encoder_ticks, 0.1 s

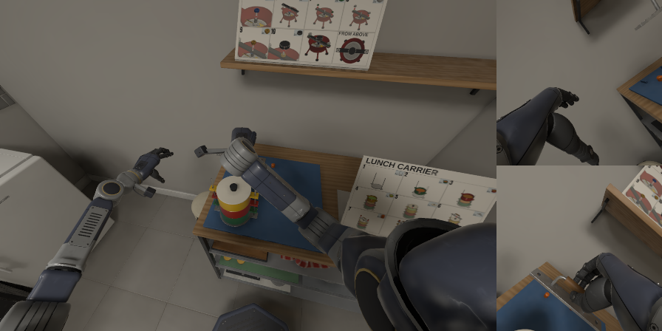R joints 16 41 -49 102 -18 -90 49, 591 -139 1132, 40 -13 -91, 85 -30 42, 10, tips 15 33 124, 21 60 125, 4 57 125, -13 55 122, -28 55 110. L joints 39 47 -64 63 92 -24 -54, 698 148 1017, 50 -33 -80, -68 43 -60, 96, tips 15 12 123, 21 -106 124, 4 -106 125, -13 -107 122, -28 -104 102. Torso joints 701. Base. Camera 112 -23 1563, 66 -20 -73, -29 -96 0
2229,2513,1496,3208,1849,1028,2610,10,15,33,124,21,60,125,4,57,125,-13,55,122,-28,55,110,2495,2582,1325,2759,3098,1772,1429,96,15,12,123,21,-106,124,4,-106,125,-13,-107,122,-28,-104,102,701,0,0,2048

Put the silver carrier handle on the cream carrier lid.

2191,2514,1468,3292,1826,917,2620,0,14,48,119,21,51,122,4,52,124,-12,52,121,-28,55,110,2496,2581,1325,2759,3098,1772,1429,96,15,12,123,21,-106,124,4,-106,125,-13,-107,122,-28,-104,102,702,0,0,2048
